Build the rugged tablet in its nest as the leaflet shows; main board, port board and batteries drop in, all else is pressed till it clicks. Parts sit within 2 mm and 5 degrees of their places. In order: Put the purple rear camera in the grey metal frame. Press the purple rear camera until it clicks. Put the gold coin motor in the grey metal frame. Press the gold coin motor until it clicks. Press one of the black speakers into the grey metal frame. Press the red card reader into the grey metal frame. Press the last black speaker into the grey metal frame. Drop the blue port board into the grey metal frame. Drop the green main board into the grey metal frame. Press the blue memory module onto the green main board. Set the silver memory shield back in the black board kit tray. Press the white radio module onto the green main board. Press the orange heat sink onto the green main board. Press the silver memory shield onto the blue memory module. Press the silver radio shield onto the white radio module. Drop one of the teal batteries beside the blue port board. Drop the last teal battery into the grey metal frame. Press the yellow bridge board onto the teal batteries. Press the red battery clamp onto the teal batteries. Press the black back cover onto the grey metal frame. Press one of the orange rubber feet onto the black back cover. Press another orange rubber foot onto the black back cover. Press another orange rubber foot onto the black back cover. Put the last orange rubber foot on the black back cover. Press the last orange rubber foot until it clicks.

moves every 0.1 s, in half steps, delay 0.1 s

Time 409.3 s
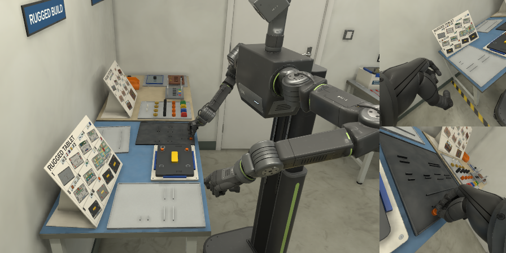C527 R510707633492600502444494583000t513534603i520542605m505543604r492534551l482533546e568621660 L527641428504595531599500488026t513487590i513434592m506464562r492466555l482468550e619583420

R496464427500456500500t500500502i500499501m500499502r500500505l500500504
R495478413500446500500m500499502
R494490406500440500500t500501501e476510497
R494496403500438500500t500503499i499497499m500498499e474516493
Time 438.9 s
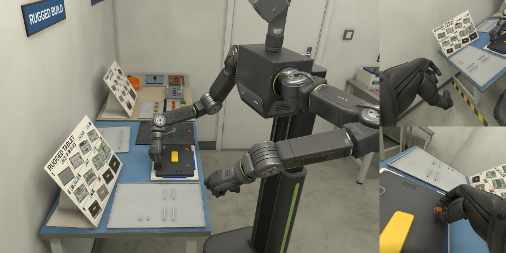C527 R473707559516598491478495402008t512529604i520551605m505549605r491536547l482535543e533652618 L527641428504595531599500488026t513487590i513434592m506464562r492466555l482468550e620583420

R498502504503500513500
R503502503504500517500
R504502502505500519500
R507504502
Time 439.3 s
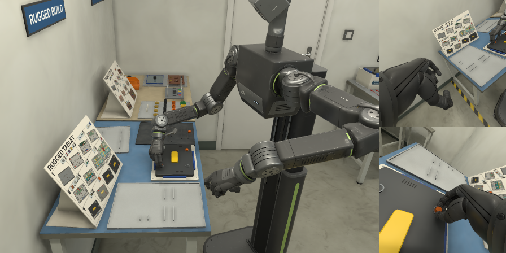C527 R472707559509599493479495402008t513529605i520551605m505548605r491536547l482535543e535653619 L527641428504595531599500488026t513487590i513434592m506464562r492466555l482468550e620583420

R507506502502500509500
hold
hold
hold
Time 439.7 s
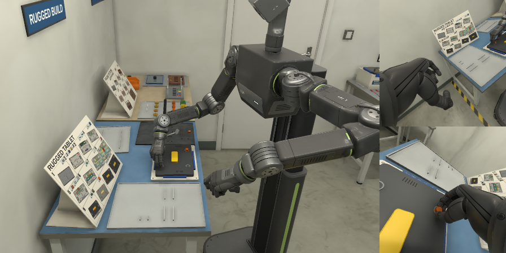C527 R473707559505600494479495402008t512529604i520551605m505548605r491536547l482535543e537653620 L527641428504595531599500488026t513487590i513434592m506464562r492466555l482468550e620583420

R503504503t501507498i499495498m500497499
Rt500502500i500498500m500499500
Rt500499500i500501500m500501500
Rt500499500i500501500m500502500
R503502503t500498500i500502500m500503500
R503500503t500498500i500502500m500503501
R503494503t500494500i500506500m500508501r500499501l500499501
R504484505t500496500i500502500m500506501
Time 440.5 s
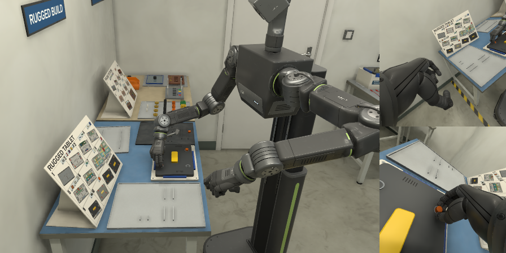C527 R473707559505600494479495402015t512525605i520555605m505551605r491536547l481535543e537653620 L527641428504595531599500488026t513487590i513434592m506464562r492466555l482468550e620583420

R505470509t500494500i500505500m500510501r500497503l501498503
R507460520500498500500i500502500m500505500r500499505l501499504
R513456544500494500500m500502500r500500504l500499503
R524462572500490500500t500499500r500500503
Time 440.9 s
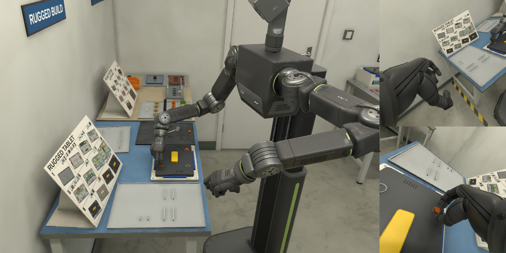C527 R474702561505600494480495402026t512520605i520559606m505560606r491534552l482533547e538652623 L527641428504595531599500488026t513487590i513434592m506464562r492466555l482468550e620583420

R533472601499486498500l500500501
R541484623499484498500r500500502l501500501
R545492634499482498500r500500502e538448591
R546496642500482500500l500500501e536436595
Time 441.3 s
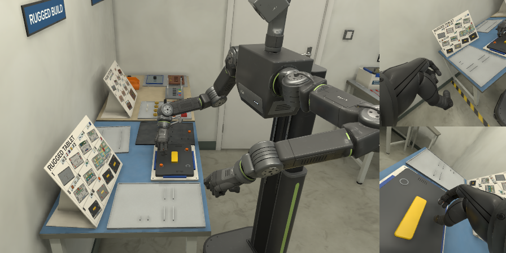C527 R479699577505600494487495401026t512520605i520559606m505559606r491534554l482533548e543646635 L527641428504595531599500488026t513487590i513434592m506464562r492466555l482468550e620583420

R544496646500482500500r500500502l500500501
R544498649500482500500r500500501l500500501
R544498646500482500500l500500501e528426576
R549500645500480500500e525428567
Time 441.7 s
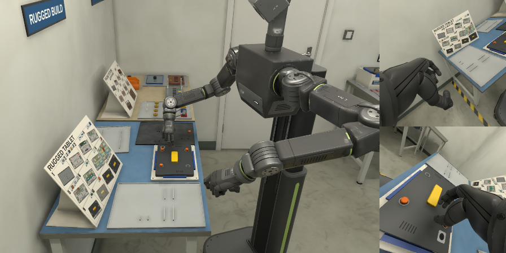C527 R486699599505600494497495400026t512520605i520559606m505559606r492534555l482533549e548636648 L527641428504595531599500488026t513487590i513434592m506464562r492466555l482468550e620583420

R550500643500480500500e519422565
R550500643500480500500l501500501e514422557
R552500645502482499500e505418553
R550500643502482499500e496418545
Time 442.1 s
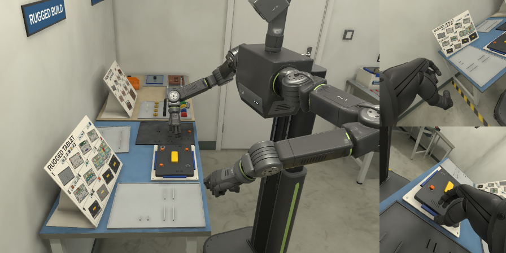C527 R493699621505600495507494400026t512520605i520559606m505559606r492534555l482533550e551624658 L527641428504595531599500488026t513487590i513434592m506464562r492466555l482468550e619583420

R550500643502482499500e487418540
R549500642500482500500e483430530
R544504633500482500500e477444519
R540508618500484500500e472462510
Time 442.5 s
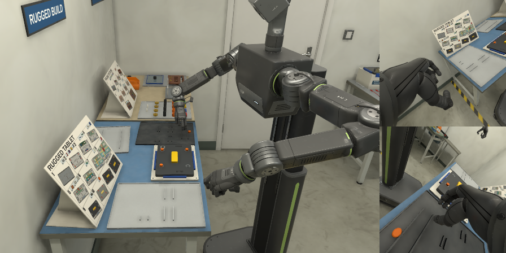C527 R500699643506600495516494401026t512520605i520559606m505559606r492534555l482533550e549613663 L527641428504595531599500488026t513487590i513434592m506464562r492466555l482468550e619583420

R531518592502488499500e473482502
R524522566502492499500e475498498
R514522538e479504494
R510518521e485504494
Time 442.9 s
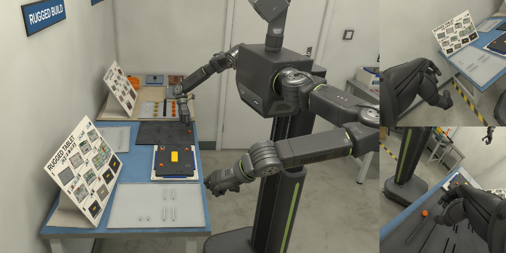C527 R504702655507600495521494403026t512520605i520559606m505559606r492534555l482533550e545611663 L527641428504595531599500488026t513487590i513434592m506464562r492466555l482468550e619583420

hold
hold
hold
hold
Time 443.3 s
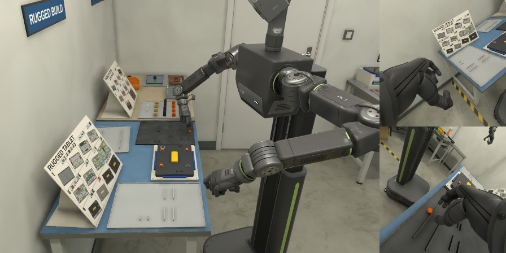C527 R504703656507600496522494403026t512520605i520559606m505559606r492534555l482533550e544612663 L527641428504595531599500488026t513487590i513434592m506464562r492466555l482468550e619583420

hold
R509508498
R516516497
R524526498
R527534498
R520536499
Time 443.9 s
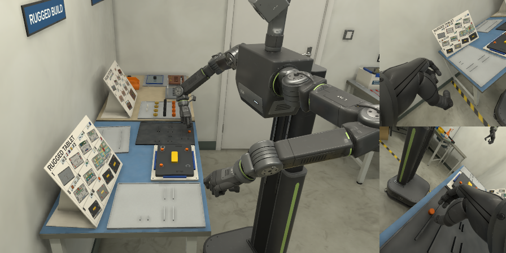C527 R507706656507600495522494403026t512520605i520559606m505559606r492534555l482533550e546614662 L527641428504595531599500488026t513487590i513434592m506464562r492466555l482468550e619583420

R512534498
R504526499
R503518500
R503510500
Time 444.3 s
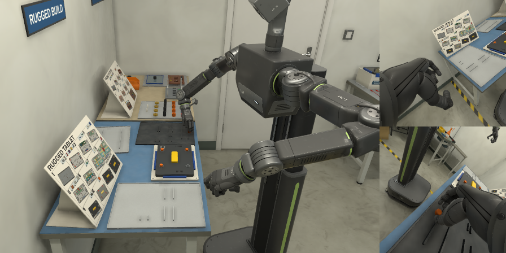C527 R508711656507600495522494403026t512520605i520559606m505559606r492534555l482533550e546618660 L527641428504595531599500488026t513487590i513434592m506464562r492466555l482468550e619583420

R503506500
hold
hold
hold
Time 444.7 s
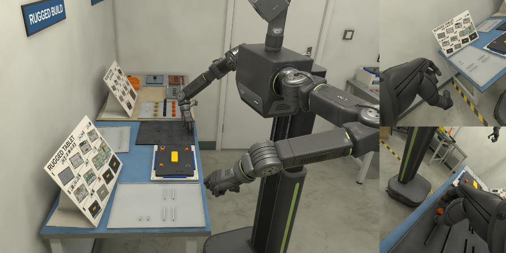C527 R508712656507600496522494403026t512520605i520559606m505559606r492534555l482533550e546619660 L527641428504595531599500488026t513487590i513434592m506464562r492466555l482468550e619583420

R503502500
R503504500t500504500i500497500m500497500
Rt500506500i500494500m500494500
hold
Rt500505500i500494500m500494500
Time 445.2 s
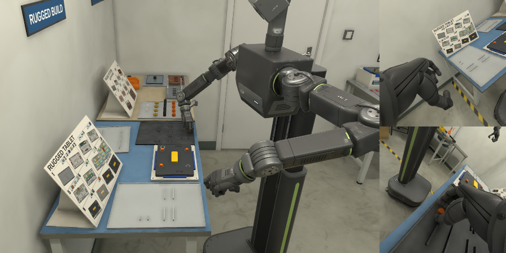C527 R509713656507600496522494403017t512524605i520554606m505554606r492534555l482533550e546620660 L527641428504595531599500488026t513487590i513434592m506464562r492466555l482468550e619583420

Rt500505500i500494500m500494500
Rt500505500i500494500m500494500
Rt500501499i500494499m500499499
Ri500494500
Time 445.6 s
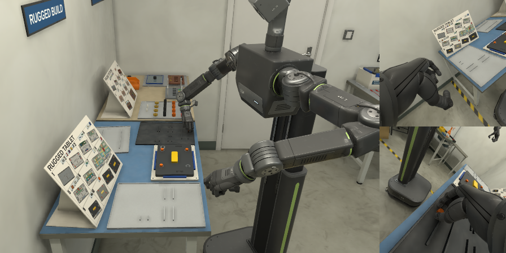C527 R509713656507600496522494403010t512526605i520547606m505551607r492534555l482533550e546619660 L527641428504595531599500488026t513487590i513434592m506464562r492466555l482468550e619583420

Ri500494500
Rt500504499i499500499m500497499
Rt501509498i499499498m500495498r500500499l500500499
Rt501511497i499499498m500494498r500500497l500500498
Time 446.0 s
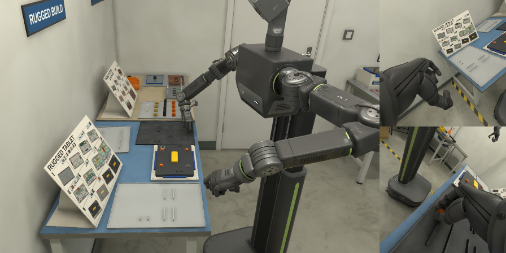C527 R509713656507600496522494403008t513527604i520544605m505551605r492534555l482533550e546620660 L527641428504595531599500488026t513487590i513434592m506464562r492466555l482468550e619583420

Rt501508498m500495498
Rl500500498
R501496502t500506499m500494498r500500498l500500498
R501494502r500500498
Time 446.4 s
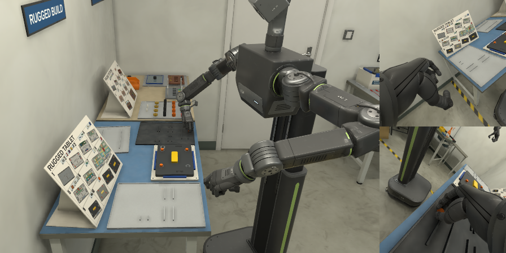C527 R509713656507600496522494403007t513528604i520544604m505551606r492534552l482533547e546620660 L527641428504595531599500488026t513487590i513434592m506464562r492466555l482468550e619583420

R501488502
R502484499t499507498i500499500r500500498l501501498
R502470499
R500458494500502500500
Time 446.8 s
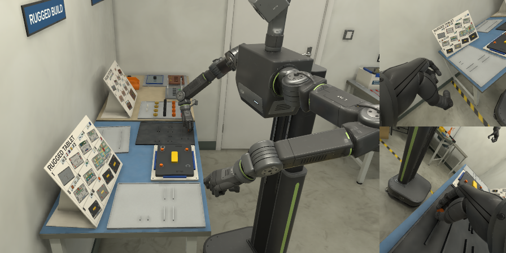C527 R509711656507600496522494403007t513528605i520544605m505551606r492534550l482534545e546617661 L527641428504595531599500488026t513487590i513434592m506464562r492466555l482468550e619583420

R499446477500508500500
R501442452500516500500t500508498r500501499l500500499e503416531
R502454415500530500500t500507498
R502468381499540498500t500508497r500501499e527448519
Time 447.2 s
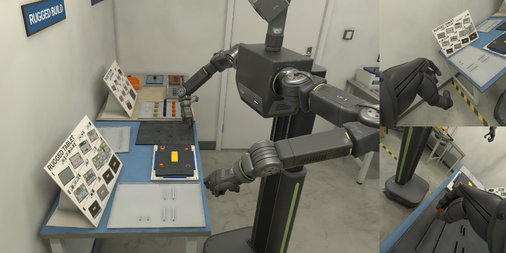C527 R508703650506600496515495401007t513528605i520544605m505551606r492534549l482534544e547606665 L527641428504595531599500488026t513487590i513434592m506464562r492466555l482468550e619583420

R500484361497550500500t500509497m500493497r500501499l500501499e547486510
R498490352497554500500t500510497i499498499r500501498e546502505
R497496351498556501500m499492496e528504502
R497498351498556501500e500500500
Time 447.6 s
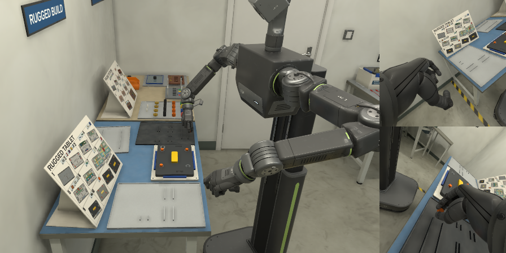C527 R508701629506600495489496401006t513528604i520544605m506551606r492536548l482535543e552604667 L527641428504595531599500488026t513487590i513434592m506464562r492466555l482468550e619583420

R497498354497554503500e469492497
R498498358497552503500e434484493
R499496383497542503500e423482489
R500496416497532503500e429486487
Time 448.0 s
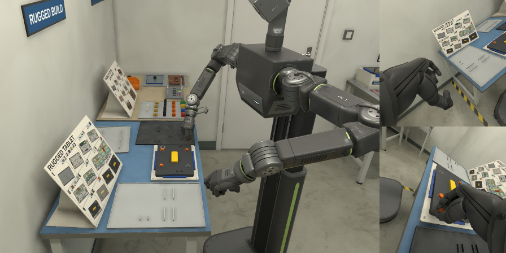C527 R508701607504600494463496407006t513529604i519544604m504551605r492536547l482535543e544601666 L527641428504595531599500488026t513487590i513434592m506464562r492466555l482468550e619583420

R500496445497522503500e444488487
R501496457497516503500e453494487 Le500498500
R500498469498512501500e456494488
R498498473500512500500t498507498i500501500m500494497e464496488
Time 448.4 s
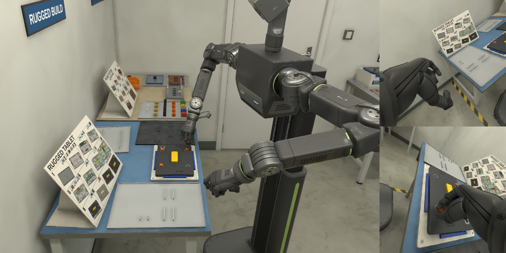C527 R508701599502600492454494412006t513529604i519543604m504551605r492536547l482535543e536600664 L527641428504595531599500488026t513487590i513434592m506464562r492466555l482468550e619583420

R499498474502512499500t498506498e474500491
R501500473502512499500e479506491
R502500472500510500500r500500501e481510490
R501500467501512502500e484514490
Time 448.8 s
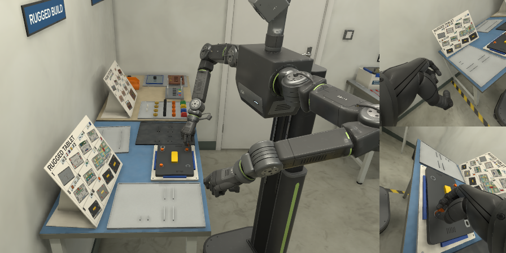C527 R507701595502600492448494415007t512528604i519544604m504551605r492536547l482535543e532601662 L527641428504595531599500488026t513487590i513434592m506464562r492466555l482468550e619583420

R500498438501522502500
R500500403500536500500
R501500374502546499500
R502502360502550499500t499508498i500498500
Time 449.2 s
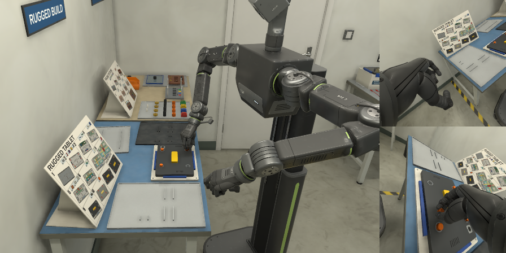C527 R506701583500600492435494424007t512528604i519545604m504551605r492536548l482535543e528608659 L527641428504595531599500488026t513487590i513434592m506464562r492466555l482468550e619582420

R503502364502548499500t499509497i500498499m501493497r499500499e454606424
R505506378500544500500t499510497i500497499m500492497e440592410
R504512408500534500500m500492497r500501499e443568417
R501518436501524502500t500510497i500499500e457550434
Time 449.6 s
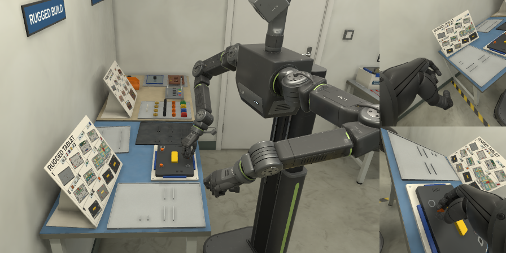C527 R507702563499600492419495441006t512529604i520543604m505551606r491536547l482535543e521623646 L527641428504595531599500488026t513487590i513434592m506464562r492466555l482468550e619583420

R500518463
R500516482t500508498i500501501
Rt500506498m500493497
hold
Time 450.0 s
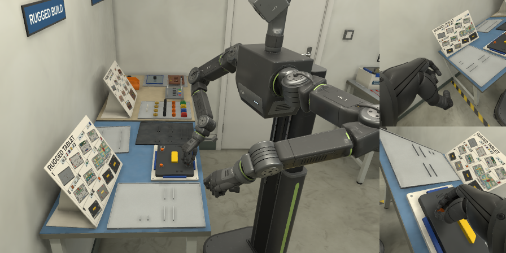C527 R507705558499600493416495446006t512529604i520543605m505551606r492536547l482535543e518627641 L527641428504595531599500488026t513487590i513434592m506464562r492466555l482468550e620583420

Rr500500501
Ri500500499
hold
hold
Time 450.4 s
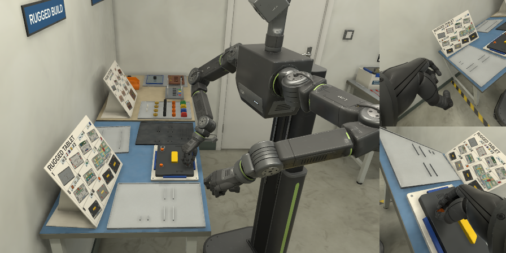C527 R507705558498600493416495446006t512528604i520543604m505551606r492536548l482535543e518627641 L527641428504595531599500488026t513487590i513434592m506464562r492466555l482468550e619583420

hold
R497500505489500493500
R492502506481500487500
R492506506481500487500
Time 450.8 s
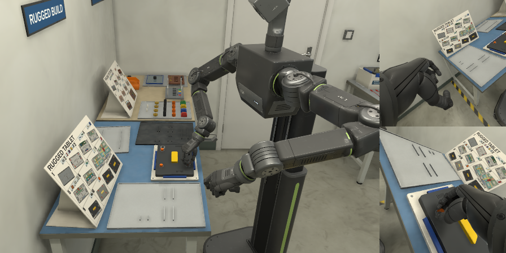C527 R506705558501599490416495446006t512528604i520544604m505551606r492536548l482535543e518626642 L527641428504595531599500488026t513487590i513434592m506464562r492466555l482468550e619583420

R494508505
R498510504
hold
R501504502
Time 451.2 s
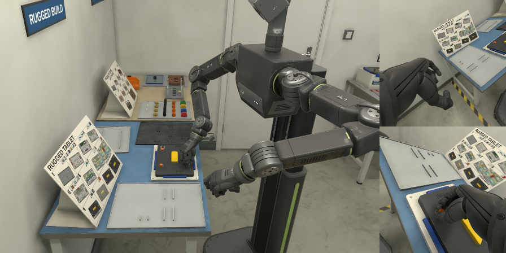C527 R506707559505599485416496446006t512528604i520544604m505551606r492536548l482535543e519625643 L527641428504595531599500488026t513487590i513434592m506464562r492466555l482468550e619583420

hold
hold
hold
R501502502
R500502503
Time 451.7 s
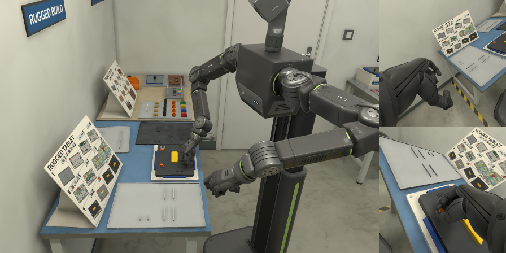C527 R506707559505599484416496446006t512528604i520544604m505551606r492536548l482535543e519625643 L527641428504595531599500488026t513487590i513434592m506464562r492466555l482468550e619583420

R500504506
hold
R498502507
R498502507
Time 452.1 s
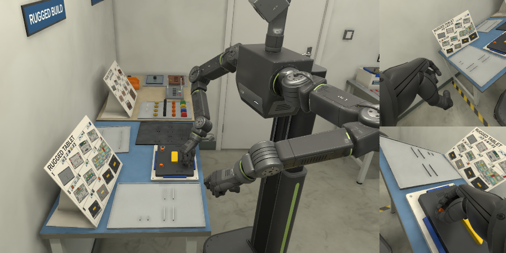C527 R505707559505599484416496446006t513528604i520544604m505551605r492536548l482535543e519625643 L527641428504595531599500488026t513487590i513434592m506464562r492466555l482468550e619583420

R498502507505500503500t500508498i499499500m500492497
R500502506511500507500t500509498i499498500r499500499
R500502503513500510500t500510497i499497499
R500502500516500510500
R502504499512500508500
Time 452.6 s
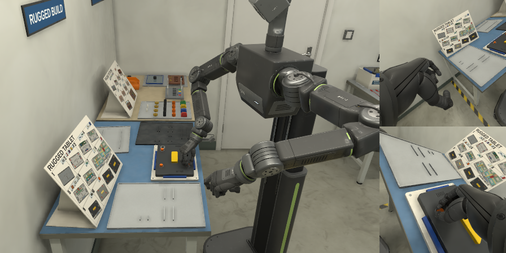C527 R505707559502599489416495446006t514529604i519544604m506551606r491536547l482535543e518626642 L527641428504595531599500488026t513487590i513434592m506464562r492466555l482468550e619583420

Rt499510497
R503504500
hold
hold
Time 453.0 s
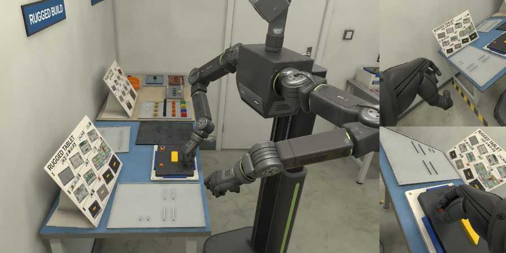C527 R505707559499600493416495446006t514528604i519543604m506550605r491536547l482535543e518628640 L527641428504595531599500488026t513487590i513434592m506464562r492466555l482468550e619583420

hold
Rt499505499i500499500m500497499
R503502503t500501500i500501500m500500501
Rt500499500m500501500
